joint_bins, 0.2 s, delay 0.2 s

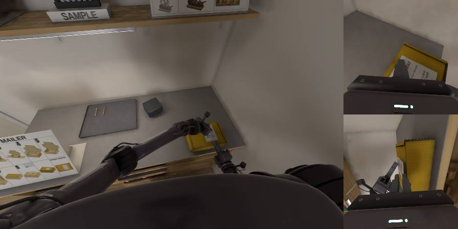R joints -23 58 -61 101 69 4 -42, 337 -306 892, 98 4 -21, -21 -1 -98, 8. L joints 37 -11 -74 56 -17 -26 -142, 464 -306 891, 34 -68 -66, -90 -44 0, 0. Torso joints 849. Base. Head -9 54. Camera 123 -13 1550, 57 -9 -81, -15 -99 0

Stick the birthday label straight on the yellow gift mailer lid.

124 125 127 122 134 135 130 21 128 128 128 128 128 128 128 0 128 128 128 128 128 128
